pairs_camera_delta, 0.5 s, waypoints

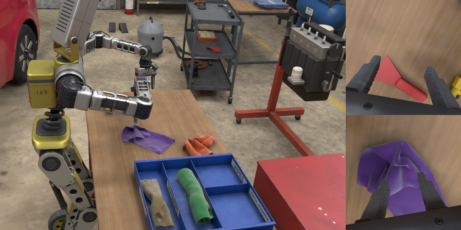R -170 19 2065, -8 87 49, 72 -29 63, 44. L -149 -152 2250, 0 94 35, -88 17 -44, 70. Base. Camera 1130, 7 -87 -49

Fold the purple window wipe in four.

R: position x=+34 y=+1 z=-39 rotation rx=-1.6 ry=+16.2 rz=+8.7 grip=+6 | L: position x=+0 y=+0 z=+0 rotation rx=-0.1 ry=+0.4 rz=-0.6 | base forward=+0 left=+0 turn_left=+0.0
